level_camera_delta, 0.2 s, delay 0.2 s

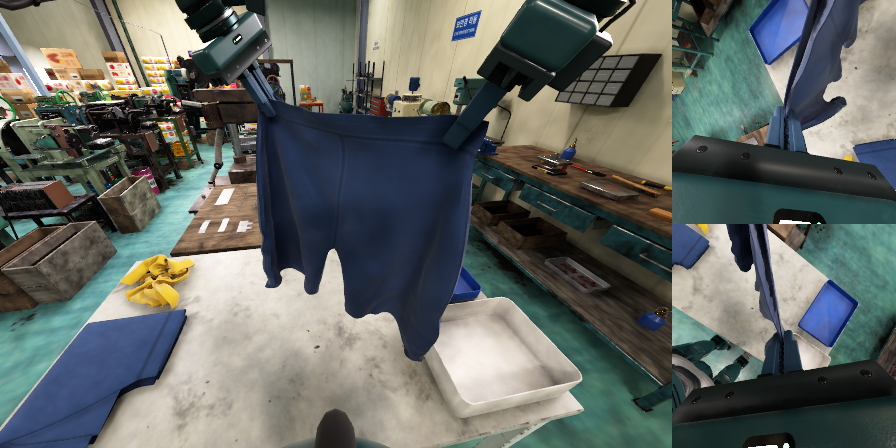R 145 60 282, -22 87 43, 55 -26 79, 3. L -122 53 470, 37 86 35, -49 50 -71, 3. Base. Head 0 34. Camera 649, 0 56 83, 100 0 0

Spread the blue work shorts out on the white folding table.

R504503498501501501497 L508503505504501501497 B500500500 E500500
